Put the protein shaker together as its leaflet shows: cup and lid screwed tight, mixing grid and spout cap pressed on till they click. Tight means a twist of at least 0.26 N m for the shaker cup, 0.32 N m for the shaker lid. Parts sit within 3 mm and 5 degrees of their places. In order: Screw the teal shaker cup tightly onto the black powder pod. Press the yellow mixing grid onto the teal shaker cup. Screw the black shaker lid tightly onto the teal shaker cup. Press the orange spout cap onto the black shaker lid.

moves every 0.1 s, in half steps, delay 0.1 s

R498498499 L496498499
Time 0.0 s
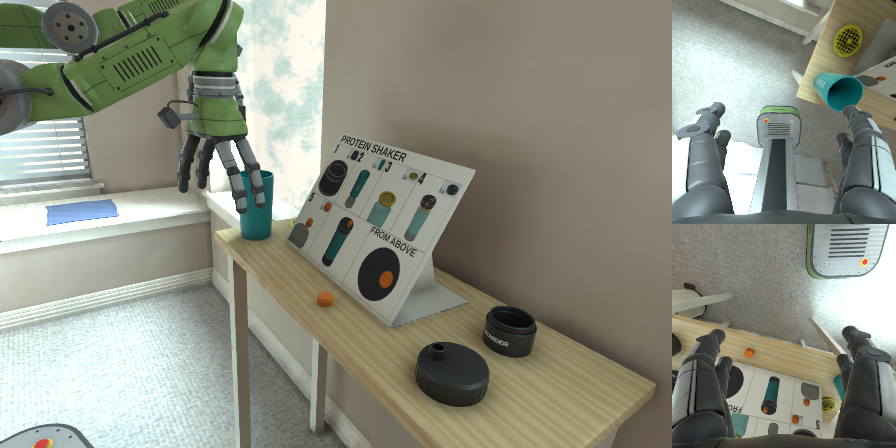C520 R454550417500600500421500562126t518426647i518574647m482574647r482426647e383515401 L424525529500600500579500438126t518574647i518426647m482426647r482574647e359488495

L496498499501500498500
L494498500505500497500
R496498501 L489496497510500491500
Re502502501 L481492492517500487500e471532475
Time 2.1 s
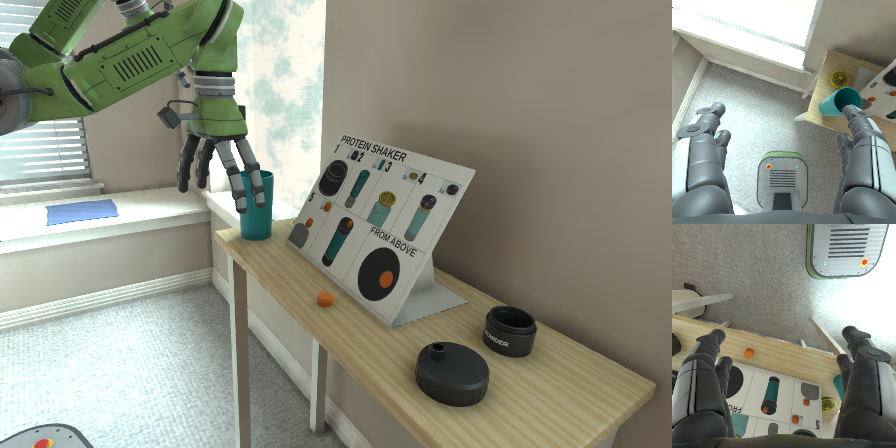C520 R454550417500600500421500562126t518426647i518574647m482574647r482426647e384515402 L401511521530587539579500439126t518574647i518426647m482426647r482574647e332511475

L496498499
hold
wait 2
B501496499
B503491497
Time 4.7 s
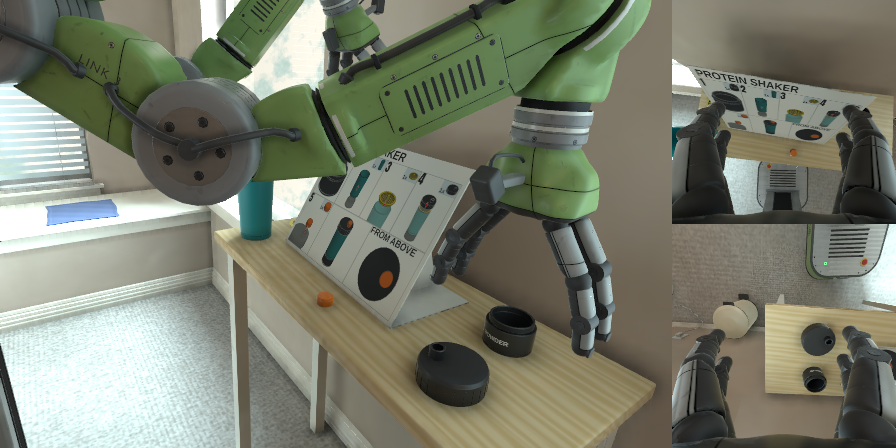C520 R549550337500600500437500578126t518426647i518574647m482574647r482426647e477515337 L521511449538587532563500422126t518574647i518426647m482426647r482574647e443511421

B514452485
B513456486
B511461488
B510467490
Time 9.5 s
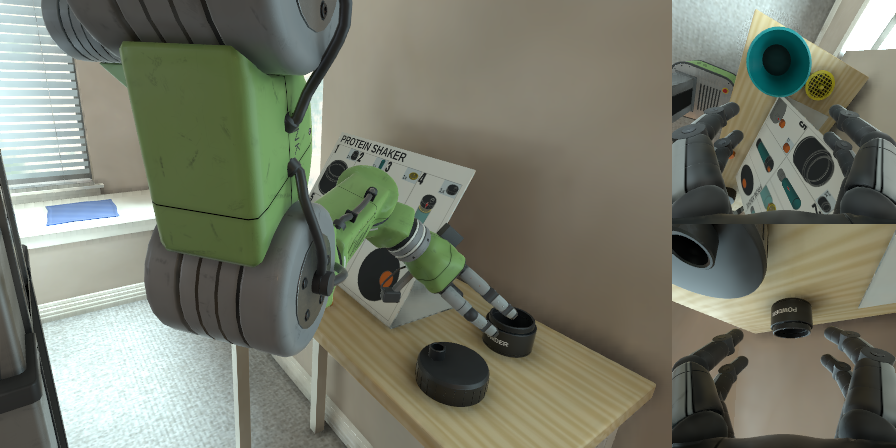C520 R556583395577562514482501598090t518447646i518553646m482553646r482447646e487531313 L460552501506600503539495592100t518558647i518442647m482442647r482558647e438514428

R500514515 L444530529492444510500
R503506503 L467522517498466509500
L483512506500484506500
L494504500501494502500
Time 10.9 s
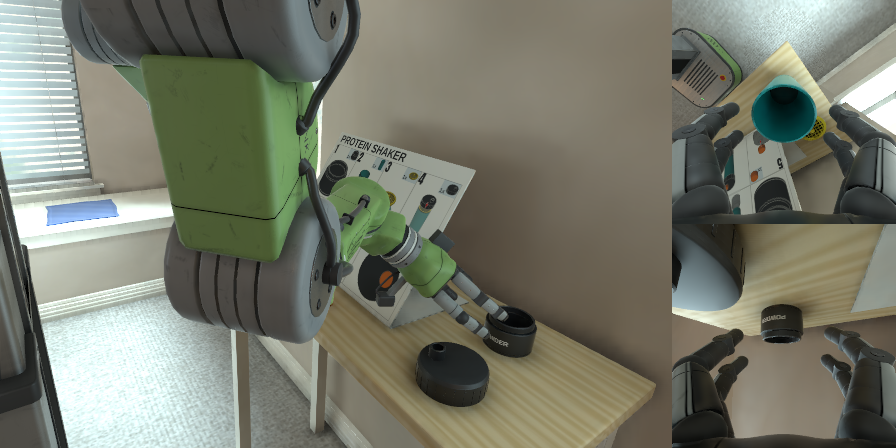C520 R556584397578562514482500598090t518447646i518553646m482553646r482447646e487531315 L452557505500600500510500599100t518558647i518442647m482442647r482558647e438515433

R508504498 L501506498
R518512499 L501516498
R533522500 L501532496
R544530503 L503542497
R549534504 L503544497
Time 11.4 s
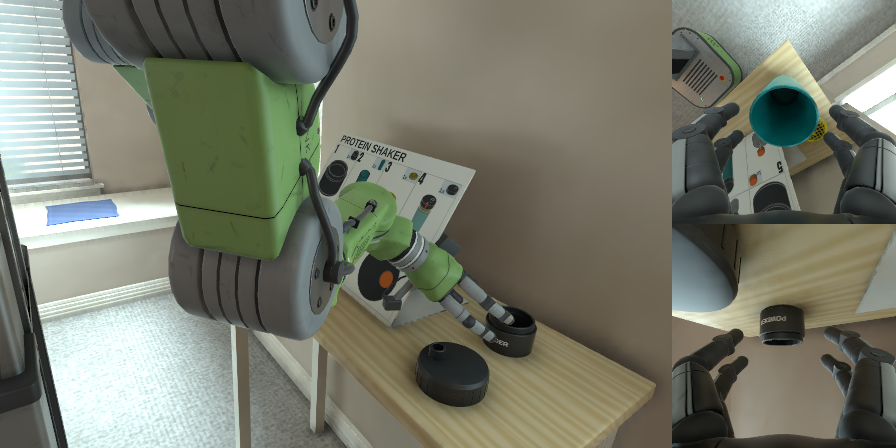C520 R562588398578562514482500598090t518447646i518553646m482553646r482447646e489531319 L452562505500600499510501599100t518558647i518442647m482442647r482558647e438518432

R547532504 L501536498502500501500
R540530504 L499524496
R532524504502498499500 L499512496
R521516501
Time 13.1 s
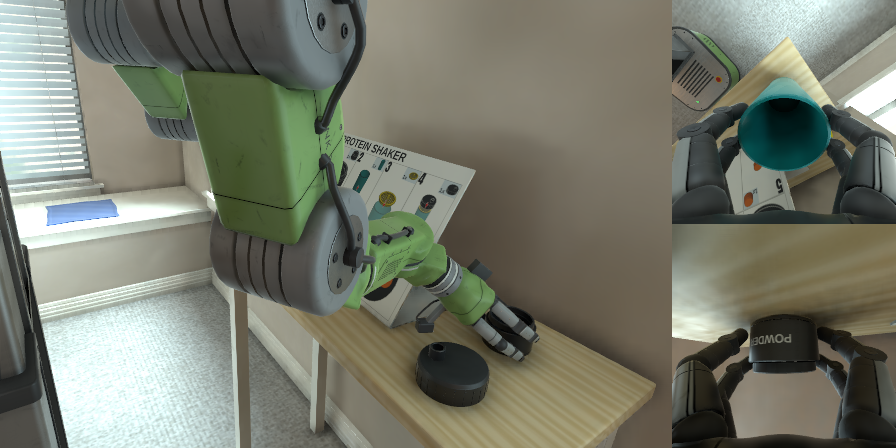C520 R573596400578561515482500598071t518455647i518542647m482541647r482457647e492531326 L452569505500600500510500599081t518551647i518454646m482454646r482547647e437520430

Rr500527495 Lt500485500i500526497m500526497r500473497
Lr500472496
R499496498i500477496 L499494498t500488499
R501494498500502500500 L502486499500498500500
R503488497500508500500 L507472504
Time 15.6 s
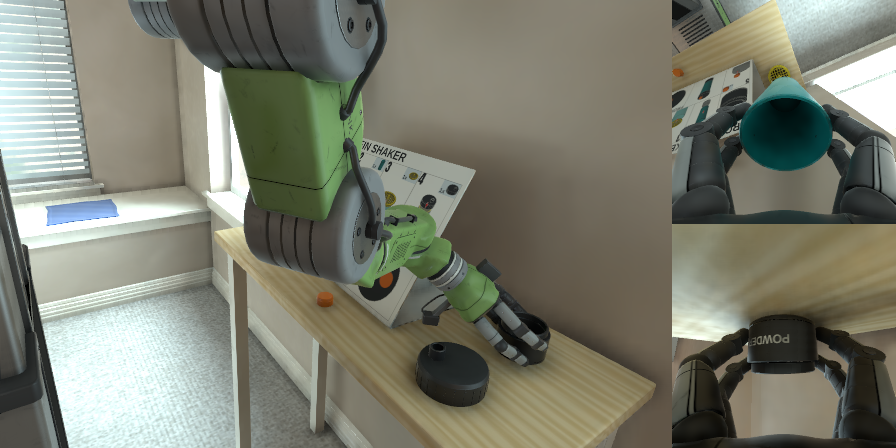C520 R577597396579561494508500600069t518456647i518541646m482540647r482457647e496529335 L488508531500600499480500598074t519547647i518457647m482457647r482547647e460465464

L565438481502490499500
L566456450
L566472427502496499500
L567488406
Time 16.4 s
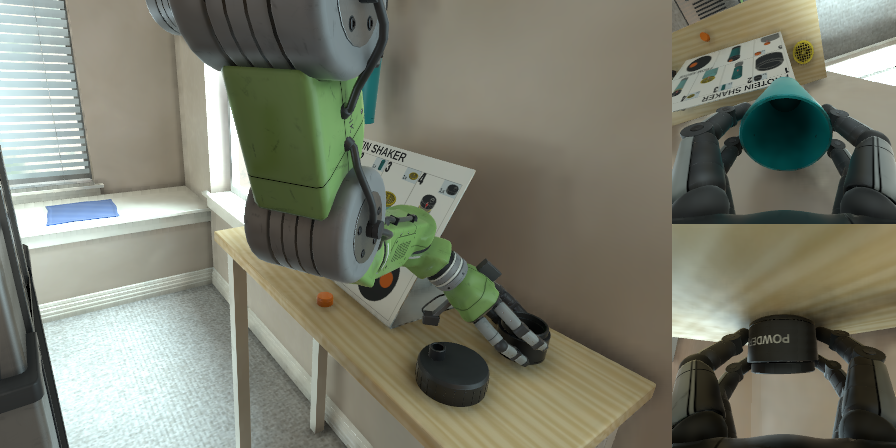C520 R577597396579561494507500600069t518456647i518541646m482540647r482457647e496529335 L516496505500600501473499596074t519547647i518457647m482457647r482547647e472462446

L567498394
L567498392
L569496391498498501500
L569496393
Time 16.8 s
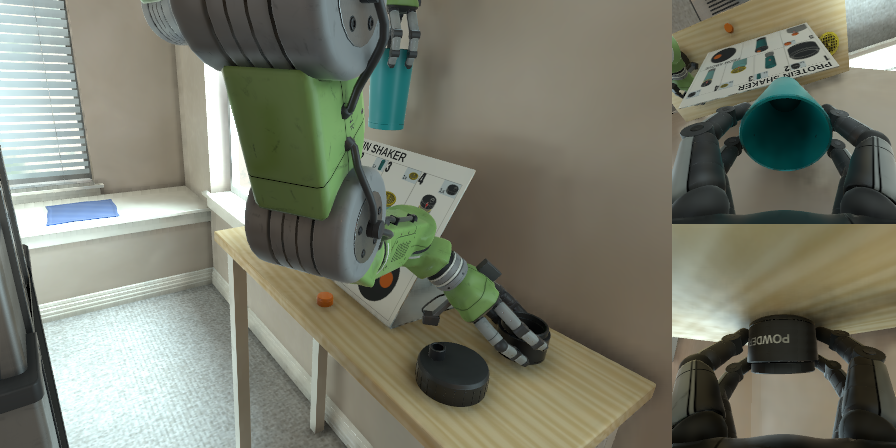C520 R577597396579561494508500600069t518456647i518541646m482540647r482457647e496529335 L531496483500600501473499596074t519547647i518457647m482457647r482547647e477461434

L567498394
L567498394
L567498394
L567496394
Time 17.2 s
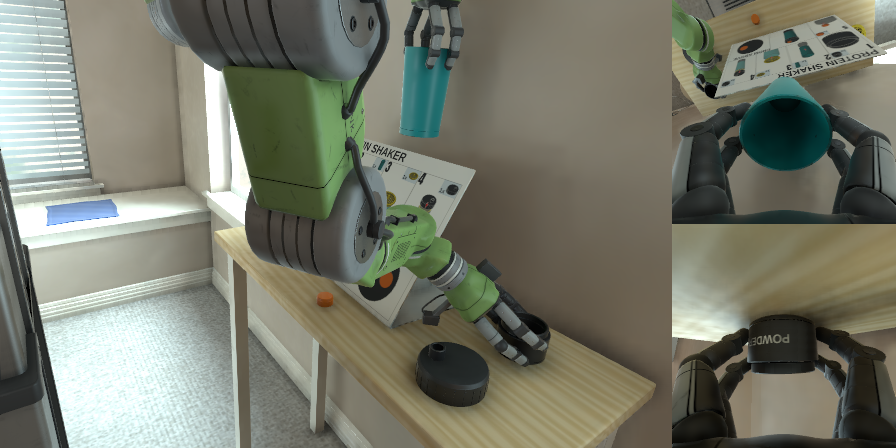C520 R577597396579562494508500600069t518456647i518541646m482540647r482457647e496529335 L545496461499600501472499596074t519547647i518457647m482457647r482547647e483461425

L567494394
L568496396
L568496396
L566498396499498498500
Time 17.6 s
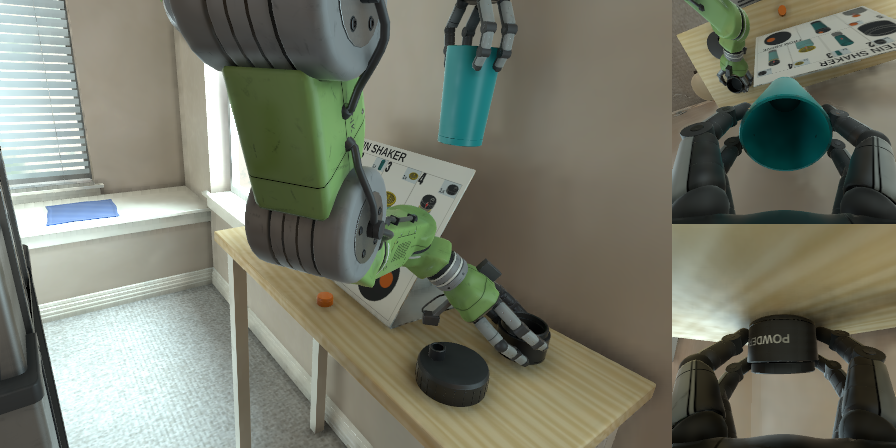C520 R577597396579562494508500600069t518456647i518541646m482540647r482457647e496529335 L560495439499600501472499596074t519547647i518457647m482457647r482547647e493460415

L564500397499496498500e551498458
L558512404499488498500e543502460
L548528415499478496500e534510462
Re501502502 L535552429499462496500i501523497m501523497r501473497e523534469
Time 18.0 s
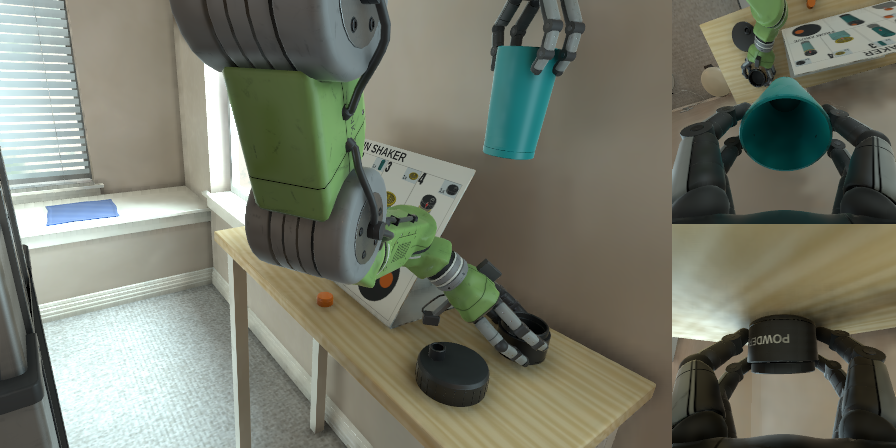C520 R577597396579562494507500600069t518456647i518541646m482540647r482457646e496530334 L573497418499600501466499594074t519547647i518457647m482457647r482547647e502460406

Re502498499 L522574443499448498500e514554474
Re503498503 L511596456499434498500e507580480
Re502498501 L503612464499424498500e500596484
Re501498504 L500620467501418498500e494598485
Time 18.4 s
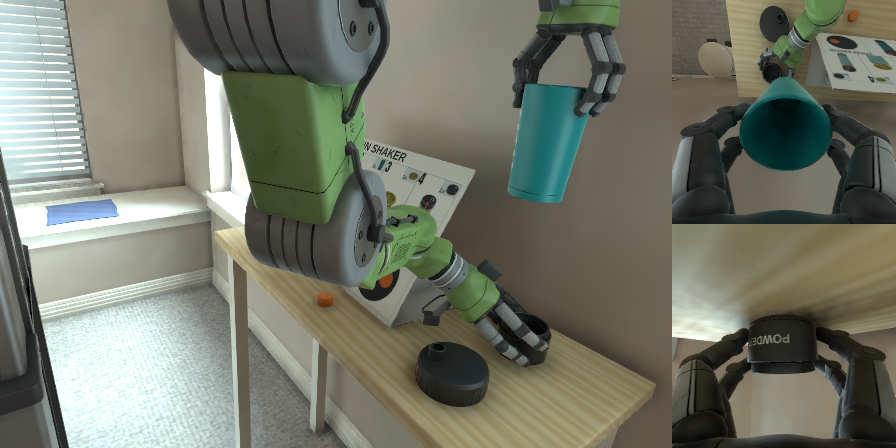C520 R577597396579562494508500600069t518456647i518541646m482540647r482457646e496530334 L578514406499600500432499573074t519547647i518457647m482457647r482547647e504474401

Re505498503 L498620469501418498500i501523497m501523497r501473497e490588486
L498616469499420496500i501523497m501523497r501473497
L497610474499426496500i501523497m501523497r501472497
L497594480499438498500i501523497m501523497r501473497
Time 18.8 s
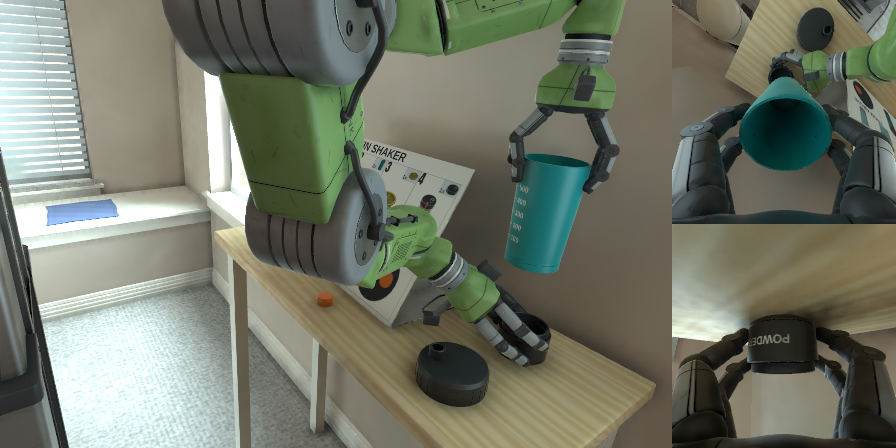C520 R577597396579562494507500600069t518456647i518541646m482540647r482457646e496530335 L578539399499600500403499524074t519547647i518457647m482457647r482547647e502489398

L498574484499454498500t499489500i501523497m501523497r501473497
L499548490499470498500i501523497m501523497r501473497
L497528497499484498500i501523497m501523497r501473497
L496510501i501523497m501523497r501473497
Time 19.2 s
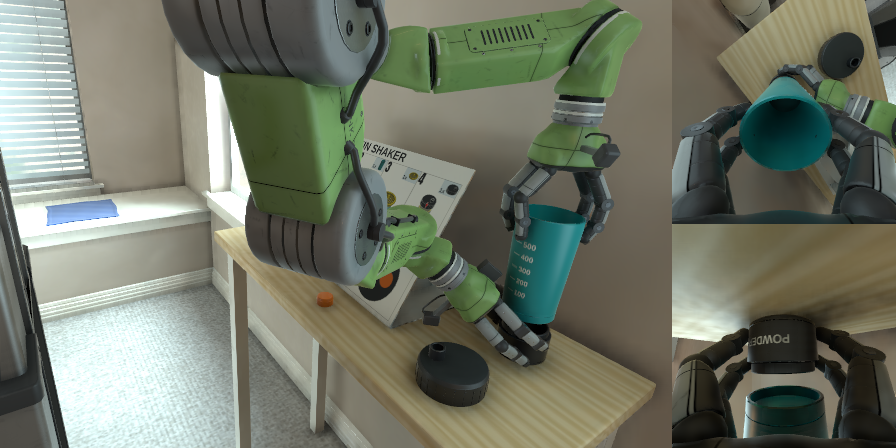C520 R577597396579562494507500600069t518456647i518541646m482540647r482457646e496530335 L578553395499600500400499494074t519547647i518457647m482457647r482547647e501493396

L497502503499498498500i501523497m501523497r501473497
Li501523497m501523497r501473497
Li501523497m501523497r501473497
Li501523497m501523497r501473497
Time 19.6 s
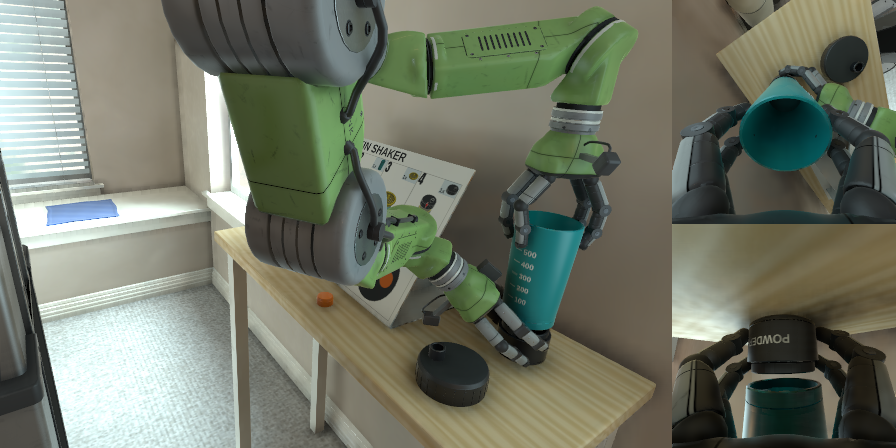C520 R577597396579562494507500600069t518456647i518541646m482540647r482457646e496530335 L578554396500600500400500493074t519547647i518457647m482457647r482547647e501493397

Li501523497m501523497r501473497
L496498501i501523497m501523497r501473497
L494500502i501523497m501523497r501473497
Li501523497m501523497r501473497
L496498501i501523497m501523497r501473497
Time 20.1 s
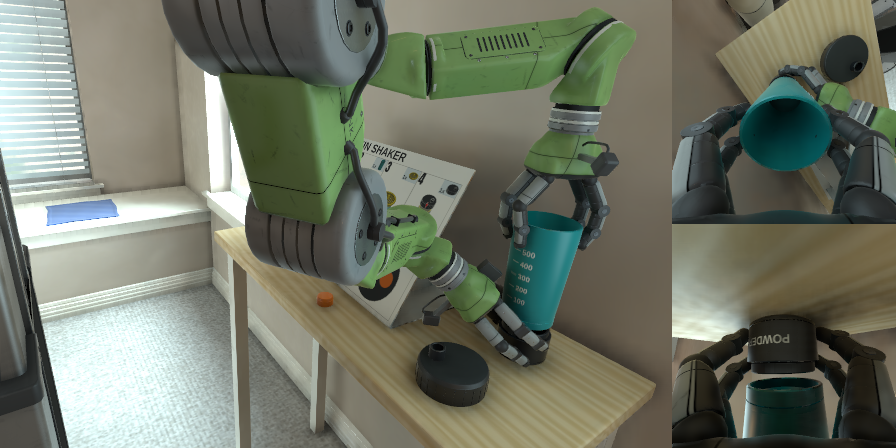C520 R577597396579562494507500600069t518456647i518541646m482540647r482457646e496530335 L578554396500600500400500493074t519547647i518457647m482457647r482547647e501494397

Li501523497m501523497r501473497
Li501523497m501523497r501473497
Lt499491499i502520497m502520497r502476497
L497502497t499492500i502517498m502518498r502478498
L497508497t499493500i502516498m502516498r502480498
L497512497t499494500i502515498m502515498r502481498
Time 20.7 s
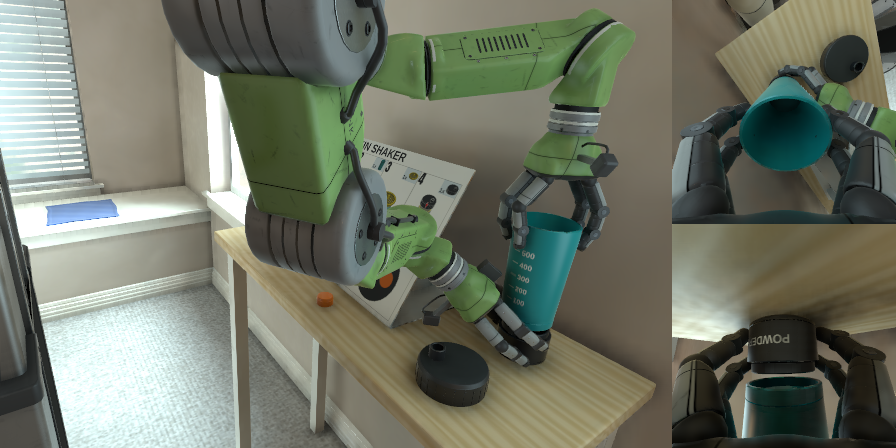C520 R577597396579562494507500600069t518456647i518541646m482540647r482457646e496530335 L578555395500600500400500493074t518547647i518457647m482456647r482547647e501494397

L497512497500506500500i502514499m502514499r502482499
L496512499500518500500t499495500i502513499m502513499r502482499
L496510499500542500500i502512499m502513499r502483499
L496508499500572500500i502512499m502512499r502483499
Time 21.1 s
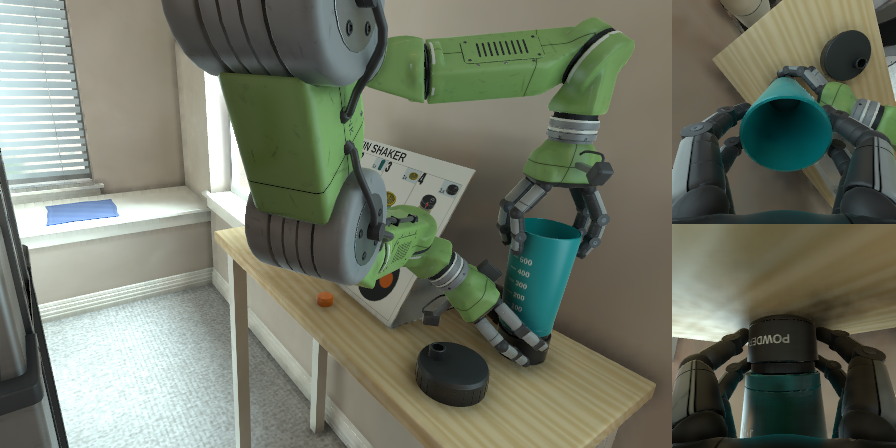C520 R577597396579562494507500600069t518456647i518541646m482540647r482457646e496530335 L578557395500600500400500507075t518548647i518457647m482456646r482548647e501494396

L495508497500594500500i502512499m502512499r502483499
L495502497501606502500t500496500i502512499m502513499r502484499
L493502498501612502500i501512499m501513499r501484499
L493502498500614500500i501512499m501512499r501484499
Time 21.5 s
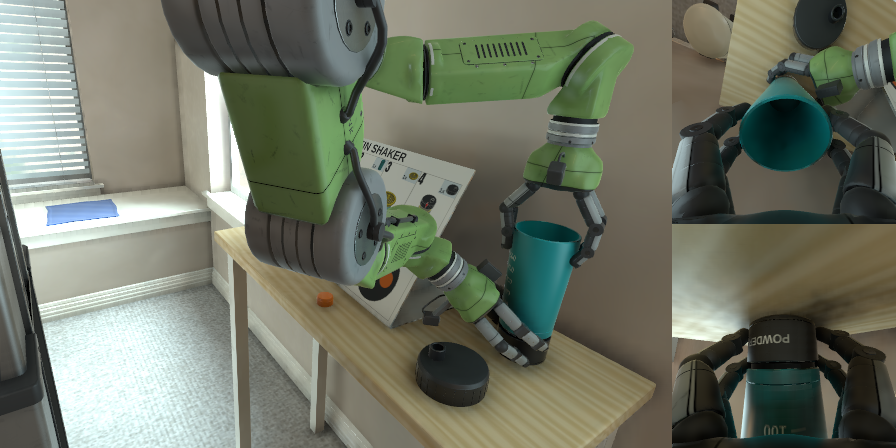C520 R577597396579562494508500600069t518456647i518541646m482540647r482457646e496530335 L578558395500600500431500573075t518548647i518456646m482456646r482548647e500494396

L493502498500612500500i501512499m501512499r501484499
L494502500501612502500i501512499m501512499r501484499
L496502499501612502500i501511499m501512499r501484499
L496500499500612500500i501511499m501512499r501484499
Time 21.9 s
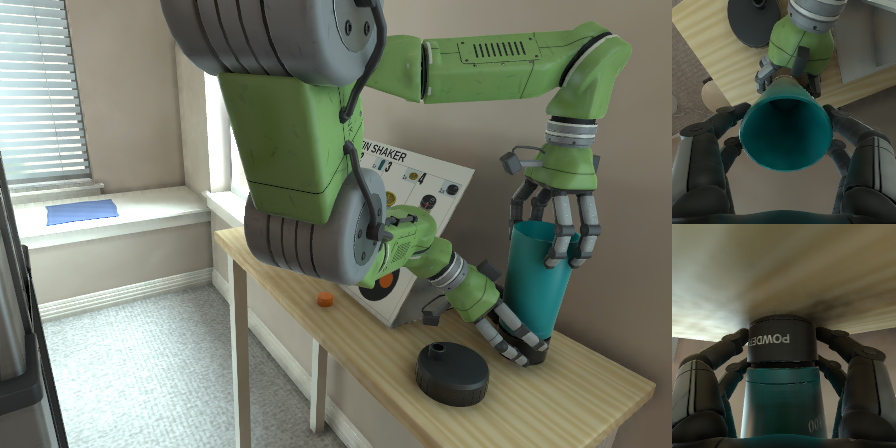C520 R577597396579562494508500600069t518456647i518541646m482540647r482457646e496530335 L577558395500600500506500600075t518548647i518457646m482456646r482548646e500493396

L494500500500612500500i501511499m501511499r501484499
L494500500500614500500i501511499m501511499r501483499
L494500500500614500500i501511499m501511499r501483499
L496500501500612500500i501511499m501511499r501483499
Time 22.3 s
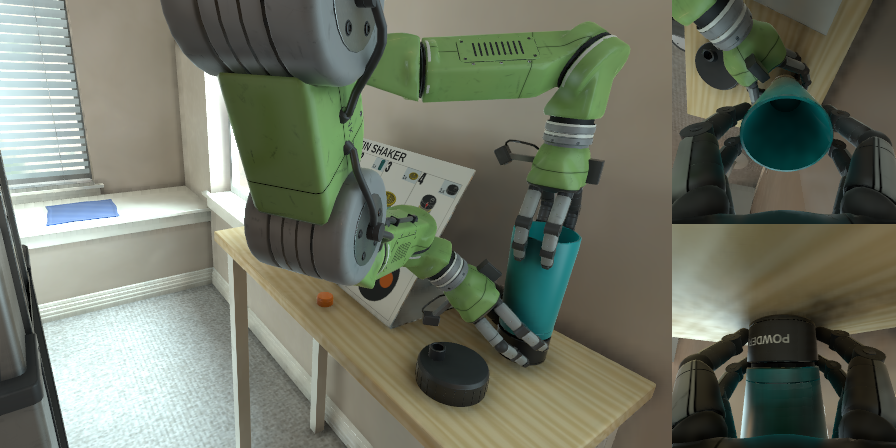C520 R577597396579562494508500600069t518456647i518541646m482540647r482457646e496530335 L577558395501600500577499563075t518548647i518457646m482457646r482548646e499493396

L496500501501612502500i501511499m501511499r501483499
L496500501501612502500i501511499m501511499r501483499
L496500501500612500500i501511499m501511499r501483499
L496500501500612500500i501511499m501511499r501483499
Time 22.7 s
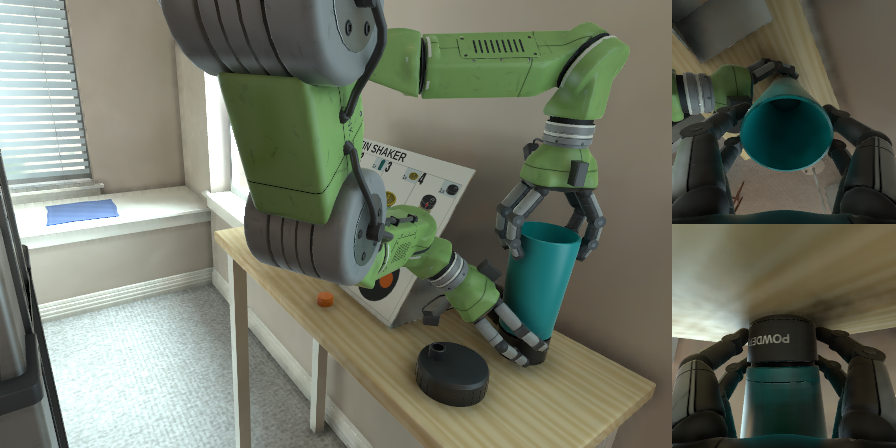C520 R577597396579562494508499600069t518456647i518541646m482540647r482457646e496530334 L577558395500600500599500487075t518548647i518457646m482457646r482548646e499491396

L496500501500612500500i501511499m501511499r501483499
L498500501500612500500i501511499m501511499r501483499
L498500501501614502500i501511499m501511499r501483499
L499500502501614502500i501511499m501511499r501483499
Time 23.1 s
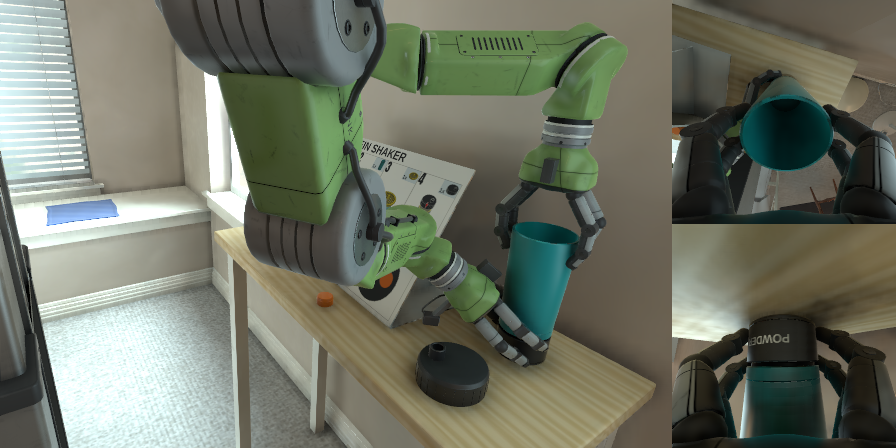C520 R577596396579562494508499600069t519456647i518541646m482540647r482457646e496530334 L577558395500600500558500419075t518548647i518457646m482457646r482548646e500489397

L500500500498612501500i501511499m501511499r501483499
L500500500498612501500i501511499m501511499r501483499
L498498501500610500500i501511499m501511499r501483499
L498498501500608500500i501512499m501512499r501484499
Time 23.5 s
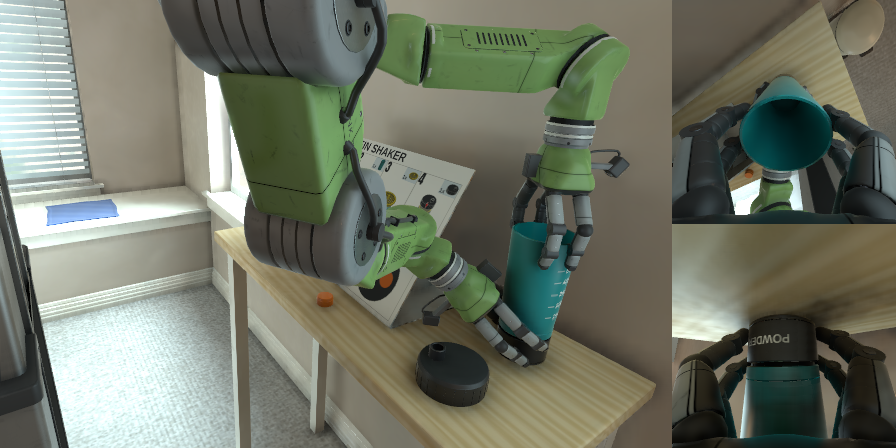C520 R577597396579562494508500600069t518456647i518541646m482540647r482457646e496530334 L577558396500600500481500402075t518548647i518456646m482456646r482548646e501485397

L499498498500592500500i501512499m501512499r501484499
L498498499500564500500i501512499m501512499r501484499
L498498501500538500500i501512499m501512499r501484499
L498498501498516501500i501512499m501512499r501484499e504500501
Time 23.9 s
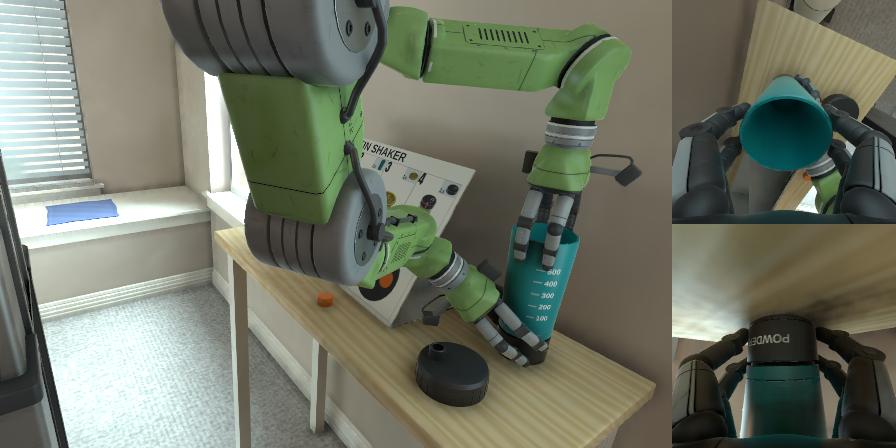C520 R577597396579562494508500600069t518456647i518541646m482540647r482457646e496530335 L578558395500600501436501424075t518548647i518457646m482456646r482548646e501483396

Li501511499m501512499r501484499
Li501512499m501512499r501484499
L496498499500500500500i501512499m501512499r501484499
Li501512499m501512499r501484499
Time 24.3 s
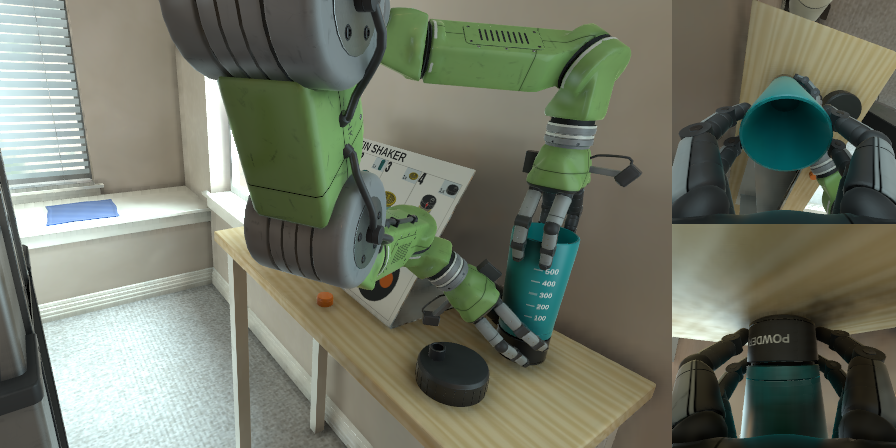C520 R577597396579562494508500600069t518456647i518541646m482540647r482457646e496530334 L578558396500600500434500425075t518548647i518457646m482456646r482548646e501484397

Li501512499m501512499r501484499
Lt500498500i501506500m501506500r501492500
Lt501500500i500500501m500501500r500500501
Lt500501500i500499500m500499500r500501500
L496500501501494502500t500502500i500499500m500499500r500502500
L496500501500476500500t499503500i500498500m500498500r500502500
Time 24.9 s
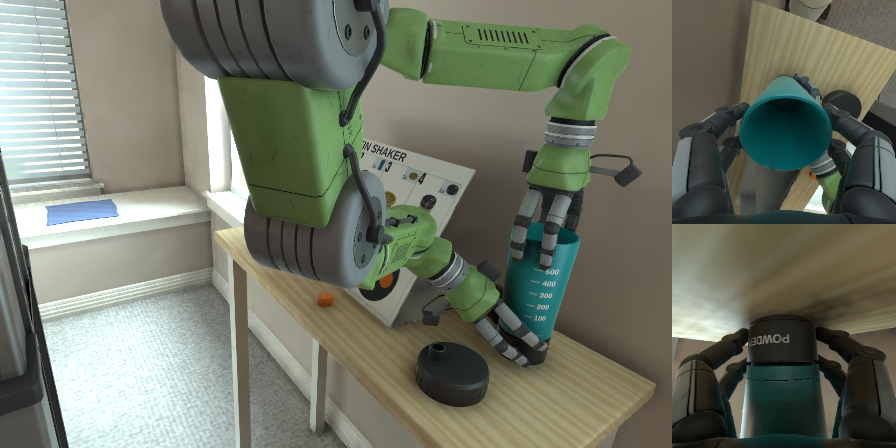C520 R577597396579562494508500600069t518456647i518541646m482540647r482457646e496530334 L578558395500600500436500424079t519549647i518454646m482454646r482549647e501484397

L498498501500450500500t500503500i500498500m500498500r500503500
L498498501500422500500t500508500i500489500m500489500r500508500
L498498501500400500500t500508500i500486500m500486500r500509500
L496500501500388500500i500490500m500490500r500506500
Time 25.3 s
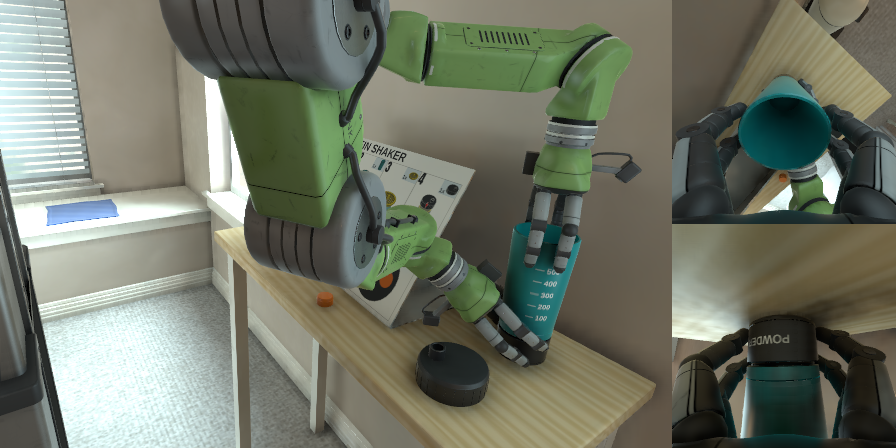C520 R577597396578562494508500600069t518456647i518541646m482540647r482457647e496530334 L578558395500600500482500402095t519557647i518445647m482445647r482556647e501486397

L498498501500384500500t500502500m500496500
L498498499499384498500
L496498499502384499500m500501500
L496500501502386499500
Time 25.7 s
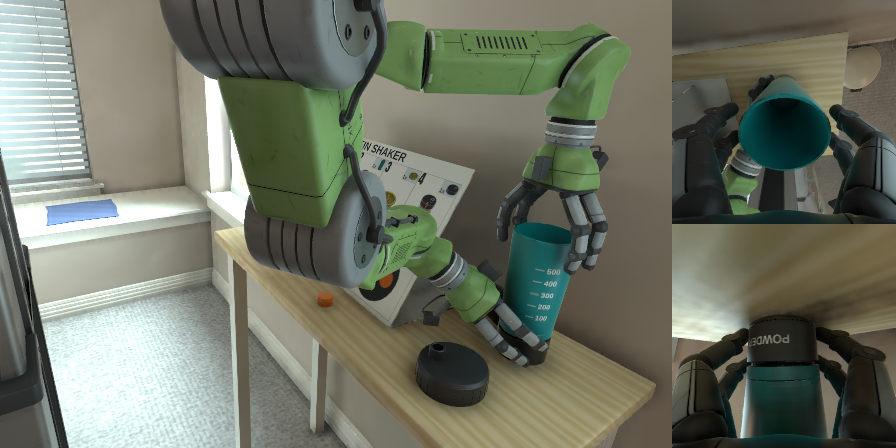C520 R577597396578562494508500600069t518456647i518541646m482540647r482457647e496530334 L577558395500600500562500421101t519559647i518441647m482441647r482558647e500489397

L500498500500386500500
L498500499500384500500
L498498501500384500500
L496498501500384500500
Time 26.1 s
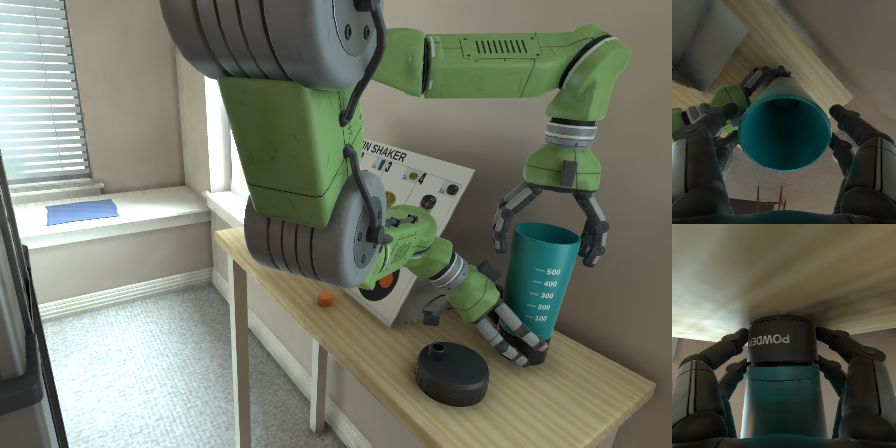C520 R577597396578562494508500600069t518456647i518541646m482540647r482457647e496530334 L578558395500600500600500494101t519559647i518441647m482442646r482558647e500491397

L496498501500384500500
L498498501502386499500
L498498501502386499500
L498500499500384500500
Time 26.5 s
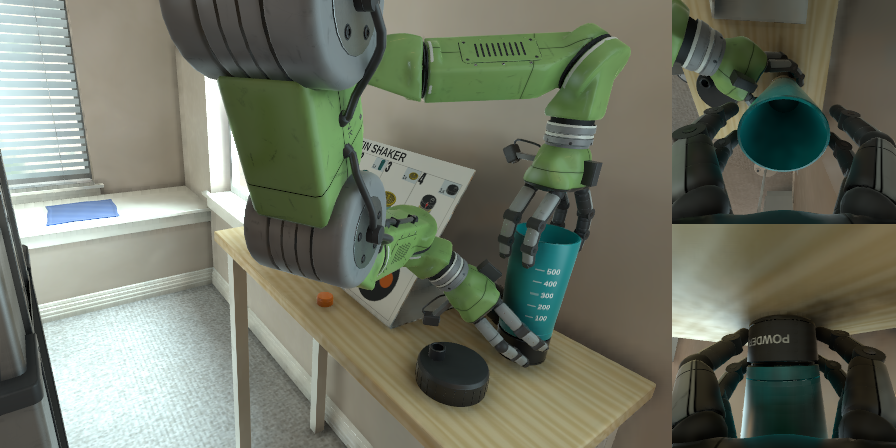C520 R577597396578562494508500600069t518456647i518541646m482540647r482457647e496530334 L578558396500600501571500570101t519559647i518441647m482442646r482558647e500493397

L498500499500384500500
L498498501499384498500
L498498501500384500500
L496498501500386500500
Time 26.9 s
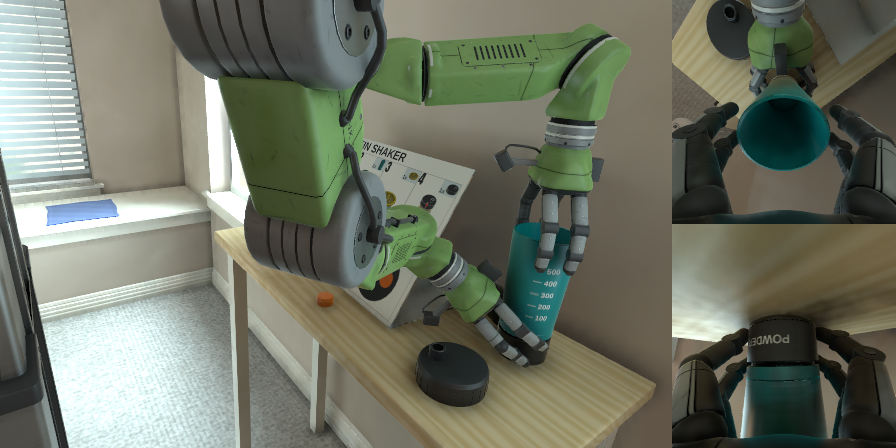C520 R577597396578562494508500600069t518456647i518541646m482540647r482457647e496530334 L578558395500600500494500600101t519559647i518441647m482442646r482558647e500495397

L498498501500390500500
L496500499500408500500
L498498501500434500500
L498498501500460500500
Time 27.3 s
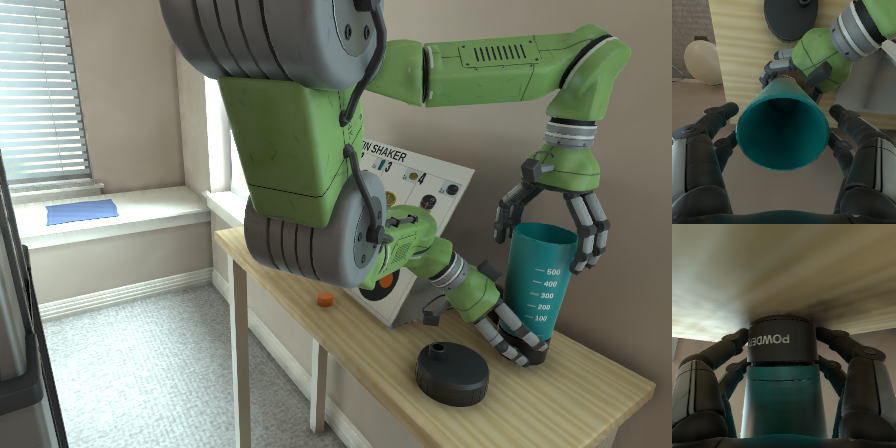C520 R577597396578562494508500600069t518456647i518541646m482540647r482457647e496530334 L577558395500600500434500575101t519559647i518441647m482442646r482558647e500495397

L498498501
hold
hold
Lt500495500i500505500m500506500r500495500
Lt500489500i500511500m500512500r500490500
